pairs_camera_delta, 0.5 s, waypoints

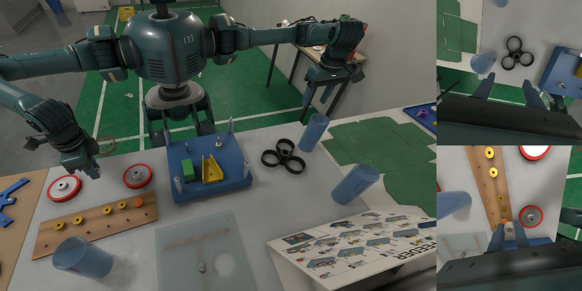R -361 75 574, -1 66 75, -37 -70 61, 21. L 325 -150 662, -1 65 76, -97 19 -18, 60. Base. Camera 693, 1 -65 -76

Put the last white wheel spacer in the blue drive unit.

R: position x=+160 y=-91 z=+81 rotation rx=+0.2 ry=+0.1 rz=-0.2 grip=-21 | L: position x=+0 y=+1 z=+1 | base forward=+0 left=+0 turn_left=+0.0
